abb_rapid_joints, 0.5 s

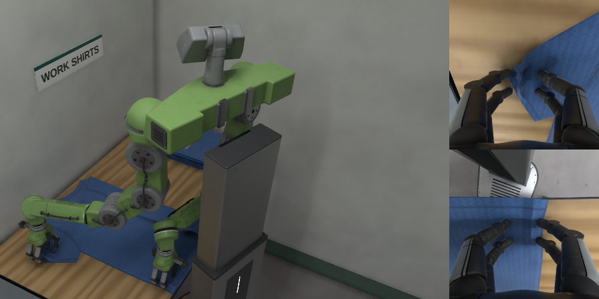R joints -96 -4 16 81 143 114 129, 41 166 819, 0 0 -100, -34 94 0, 40, tips 19 -28 147, 18 28 147, -18 28 146, -18 -28 147. L joints 34 -1 34 53 147 104 -136, 431 433 819, 0 0 -100, 35 -94 0, 40, tips 19 28 146, 18 -28 146, -18 -28 146, -18 28 146. Torso joints 829. Base. Camera -750 842 2195, 52 -61 -59, -72 -69 9
T_ROB_R: MoveAbsJ [-96.3,-3.9,15.6,81.2,142.6,113.7,128.7], vmax, fine, tool0;
T_ROB_R: g_MoveTo 40.5;
T_ROB_R: Set_thumb [18.7,-28.3,147.1];
T_ROB_R: Set_index [18.4,28.1,146.7];
T_ROB_R: Set_middle [-18.4,28.3,146.4];
T_ROB_R: Set_ring [-18.4,-27.9,146.7];
T_ROB_L: MoveAbsJ [33.8,-1.2,34.4,53.1,147.1,104.4,-136.1], vmax, fine, tool0;
T_ROB_L: g_MoveTo 40.1;
T_ROB_L: Set_thumb [18.6,28.2,146.4];
T_ROB_L: Set_index [18.4,-27.9,146.4];
T_ROB_L: Set_middle [-18.4,-28.3,146.4];
T_ROB_L: Set_ring [-18.4,27.9,146.5];
Set_torso [829.4];
Set_base [0.0,0.0,0.0];

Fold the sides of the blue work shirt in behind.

T_ROB_R: MoveAbsJ [-96.4,-3.6,15.1,80.8,143.1,112.8,129.3], vmax, fine, tool0;
T_ROB_R: g_MoveTo 40.0;
T_ROB_R: Set_index [18.4,28.0,146.6];
T_ROB_R: Set_middle [-18.4,28.0,146.3];
T_ROB_R: Set_ring [-18.4,-27.7,146.8];
T_ROB_L: MoveAbsJ [33.8,-0.7,33.7,52.7,147.6,103.5,-135.7], vmax, fine, tool0;
T_ROB_L: g_MoveTo 39.6;
T_ROB_L: Set_thumb [18.7,28.3,146.4];
T_ROB_L: Set_index [18.4,-28.2,146.5];
T_ROB_L: Set_middle [-18.4,-29.0,146.6];
T_ROB_L: Set_ring [-18.4,27.8,146.5];
Set_base [-0.1,0.0,0.0];
